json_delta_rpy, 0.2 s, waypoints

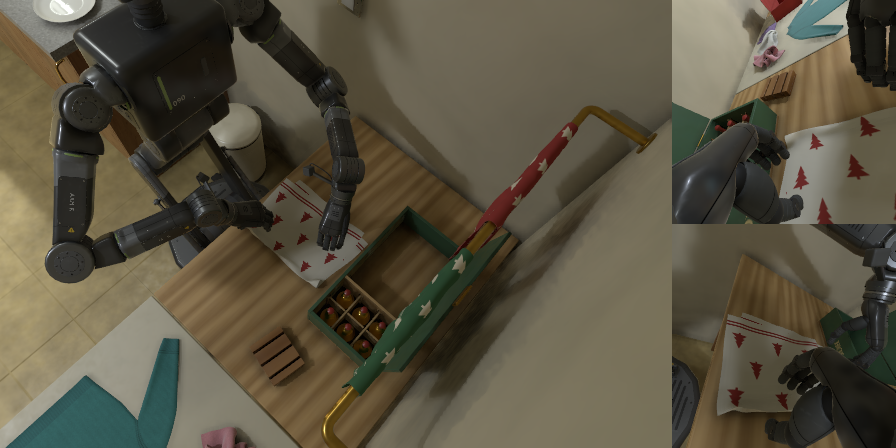R 299 -66 868, 0 0 -100, 43 90 0, 46, tips 15 16 125, 21 77 126, 4 77 126, -12 78 122, -27 80 110. L 479 55 868, 0 0 -100, -43 90 0, 47, tips 15 -16 124, 21 -78 125, 4 -78 125, -13 -79 122, -28 -81 110. Base. Camera 778 -359 2052, -23 35 -91, 74 67 7

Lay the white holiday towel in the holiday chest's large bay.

{"right": {"position": {"x": 12.1, "y": -1.0, "z": 4.1}, "rotation": {"roll": 0.0, "pitch": 0.0, "yaw": -8.0}, "grip": 0.52, "thumb": {"thumb_x": 0.1, "thumb_y": -1.9, "thumb_z": 0.0}, "index": {"index_x": 0.0, "index_y": 2.3, "index_z": 0.0}, "middle": {"middle_x": 0.0, "middle_y": 2.0, "middle_z": 0.0}, "ring": {"ring_x": 0.0, "ring_y": 2.3, "ring_z": 0.0}, "little": {"little_x": 0.0, "little_y": 2.0, "little_z": 0.0}}, "left": {"position": {"x": -10.9, "y": 27.0, "z": 5.0}, "rotation": {"roll": 0.0, "pitch": 0.0, "yaw": 7.5}, "grip": 0.52, "thumb": {"thumb_x": -0.1, "thumb_y": 1.4, "thumb_z": 0.0}, "index": {"index_x": 0.0, "index_y": -1.2, "index_z": 0.0}, "middle": {"middle_x": 0.0, "middle_y": -1.6, "middle_z": 0.0}, "ring": {"ring_x": 0.0, "ring_y": -1.6, "ring_z": 0.0}, "little": {"little_x": 0.0, "little_y": -1.6, "little_z": 0.0}}, "base": {"forward": 0.1, "left": -0.2, "turn_left": 0.0}}
